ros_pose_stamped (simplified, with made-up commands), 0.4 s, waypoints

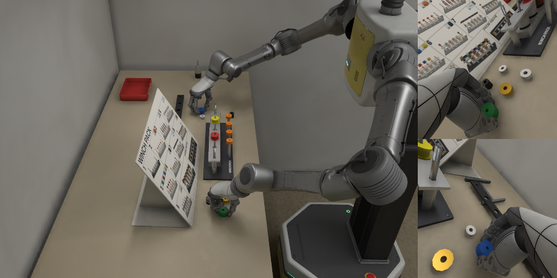R 664 -261 16, 0 0 -100, 86 51 0, 23, tips 15 31 134, 26 70 135, 7 70 135, -12 47 60. L 565 347 16, 0 0 -100, -87 50 0, 22, tips 15 -30 134, 26 -66 136, 7 -69 135, -11 -47 60. Base. Camera 582 1278 988, 3 -80 -59, -100 -3 0
right_pose: {position: {x: 0.6637, y: -0.2613, z: 0.0160}, orientation: {x: -0.497, y: -0.868, z: 0.000, w: 0.000}}
right_gripper: {position: 0.0226}
right_thumb: {thumb_x: 0.0154, thumb_y: 0.0312, thumb_z: 0.1341}
right_index: {index_x: 0.0259, index_y: 0.0696, index_z: 0.1353}
right_middle: {middle_x: 0.0067, middle_y: 0.0703, middle_z: 0.1350}
right_ring: {ring_x: -0.0115, ring_y: 0.0468, ring_z: 0.0602}
left_pose: {position: {x: 0.5649, y: 0.3468, z: 0.0161}, orientation: {x: -0.502, y: 0.865, z: -0.001, w: 0.000}}
left_gripper: {position: 0.0219}
left_thumb: {thumb_x: 0.0151, thumb_y: -0.0297, thumb_z: 0.1342}
left_index: {index_x: 0.0255, index_y: -0.0663, index_z: 0.1358}
left_middle: {middle_x: 0.0071, middle_y: -0.0692, middle_z: 0.1354}
left_ring: {ring_x: -0.0109, ring_y: -0.0471, ring_z: 0.0599}
base: {forward: 0.0000, left: 0.0000, turn_left: 0.000}

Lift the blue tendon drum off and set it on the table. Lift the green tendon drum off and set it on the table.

right_pose: {position: {x: 0.6637, y: -0.2609, z: 0.0162}, orientation: {x: -0.497, y: -0.868, z: 0.000, w: 0.000}}
right_gripper: {position: 0.0451}
right_thumb: {thumb_x: 0.0132, thumb_y: 0.0172, thumb_z: 0.1341}
right_index: {index_x: 0.0259, index_y: 0.0824, index_z: 0.1353}
right_middle: {middle_x: 0.0067, middle_y: 0.0826, middle_z: 0.1350}
right_ring: {ring_x: -0.0115, ring_y: 0.0458, ring_z: 0.0652}
left_pose: {position: {x: 0.5647, y: 0.3468, z: 0.0155}, orientation: {x: -0.503, y: 0.864, z: 0.000, w: 0.000}}
left_gripper: {position: 0.0470}
left_thumb: {thumb_x: 0.0130, thumb_y: -0.0167, thumb_z: 0.1341}
left_index: {index_x: 0.0254, index_y: -0.0865, index_z: 0.1345}
left_middle: {middle_x: 0.0071, middle_y: -0.0816, middle_z: 0.1354}
left_ring: {ring_x: -0.0109, ring_y: -0.0442, ring_z: 0.0671}
base: {forward: 0.0000, left: 0.0002, turn_left: 0.000}
